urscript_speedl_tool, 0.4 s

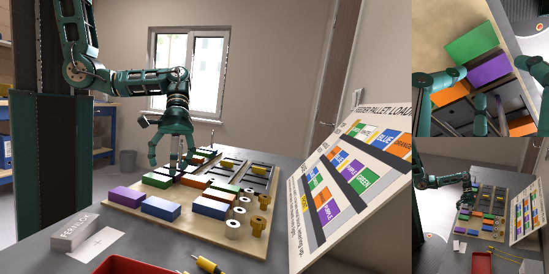R -71 188 555, 0 100 0, -14 0 99, 66, tips 0 -31 153, 53 30 153, -27 16 153. Base. Camera 235, 2 17 98, 99 -10 0

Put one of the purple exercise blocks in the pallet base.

speedl(in_tool([0.001, -0.001, 0.031, 0.00, 0.00, 0.00]), a=5)
rq_move(142)
set_thumb([0.000, 0.000, 0.000])
set_index([0.000, 0.000, 0.000])
set_middle([0.000, 0.000, 0.000])
set_base([0.000, 0.000, 0.000])
